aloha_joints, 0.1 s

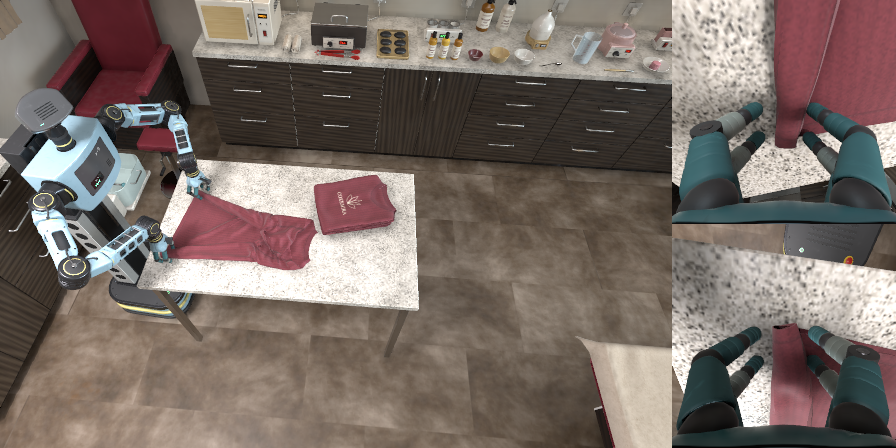R joints 74 53 -103 123 -112 75 153, 353 -166 21, -1 0 -100, -20 98 0, 48, tips 19 -31 131, 19 33 132, -19 34 132, -19 -32 131. L joints 44 53 -68 118 -120 88 -46, 382 190 20, 0 0 -100, -28 -96 0, 44, tips 19 31 131, 19 -30 131, -19 -30 131, -19 30 131. Torso joints 703. Base. Camera 1197 -912 1540, -8 56 -83, 99 15 1
[0.776, 0.933, -1.188, 2.058, -2.096, 1.528, -0.808, 0.40, 0.019, 0.031, 0.131, 0.019, -0.030, 0.131, -0.019, -0.030, 0.131, -0.019, 0.030, 0.131, 1.294, 0.923, -1.796, 2.147, -1.963, 1.303, 2.663, 0.43, 0.019, -0.031, 0.131, 0.019, 0.033, 0.132, -0.019, 0.034, 0.132, -0.019, -0.032, 0.131, 0.703, 0.000, 0.000, 0.000]

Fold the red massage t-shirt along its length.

[0.777, 0.933, -1.188, 2.059, -2.096, 1.530, -0.807, 0.27, 0.019, 0.025, 0.131, 0.019, -0.024, 0.130, -0.019, -0.024, 0.130, -0.019, 0.024, 0.130, 1.294, 0.923, -1.796, 2.147, -1.964, 1.303, 2.663, 0.38, 0.019, -0.027, 0.130, 0.019, 0.027, 0.130, -0.019, 0.028, 0.130, -0.019, -0.026, 0.130, 0.703, 0.000, 0.000, 0.000]
